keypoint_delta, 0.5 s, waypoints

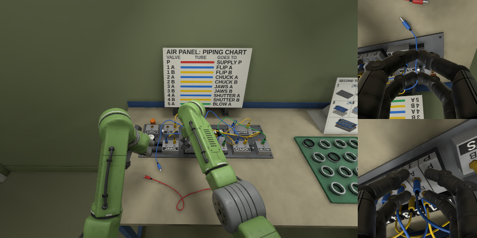R 70 660 483, 10 97 20, -89 0 45, 19, tips 18 -18 146, 18 18 146, -18 17 147, -18 -17 147. L -132 559 385, 10 92 38, -97 0 25, 0, tips 18 6 146, 18 -6 146, -18 -7 145, -18 7 145. Base. Head 0 46. Camera 746, 0 72 70, 100 0 0

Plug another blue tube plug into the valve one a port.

R480452441502497514501497510t500500500i500499500m500500500r500500500 L536534529461515450498515457t500510500i500489500m500489501r500511501 B500500500
